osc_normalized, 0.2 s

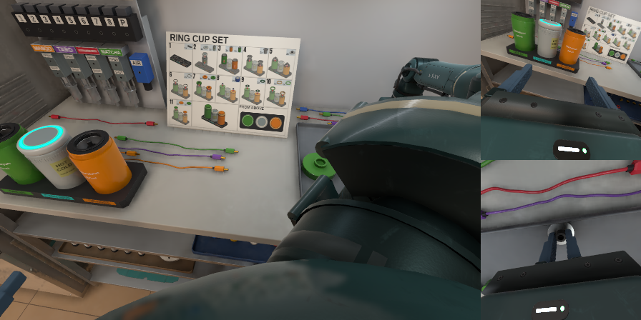R 118 -793 25, 0 0 -100, -78 -63 0, 19. L 433 129 128, 66 -73 -18, -74 -67 0, 105. Base. Head -48 46. Camera 84 -60 481, 47 -52 -72, -74 -67 0

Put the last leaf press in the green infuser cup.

[0.000, -0.001, 0.080, 0.000, 0.000, 0.000, 0.82, 0.000, 0.000, 0.000, 0.000, 0.000, 0.000, -0.91, 0.000, 0.000, 0.000, 0.000, 0.000]
